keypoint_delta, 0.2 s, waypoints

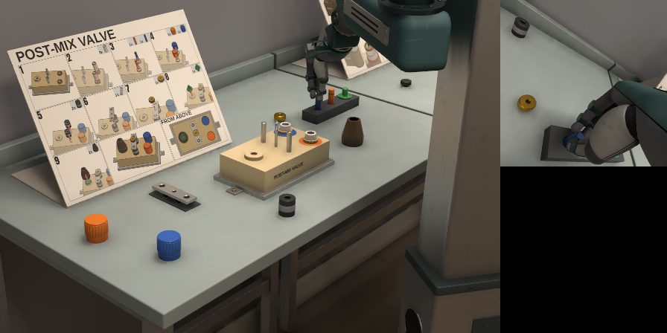R 161 669 1778, 0 100 0, -33 0 94, 8, tips 15 32 124, 21 55 126, 4 56 126. Base. Camera 731, 1 43 90, 100 -1 0

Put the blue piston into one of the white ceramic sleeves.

R500499500498500504501500496t500501499i500499499m500499499 B500500500
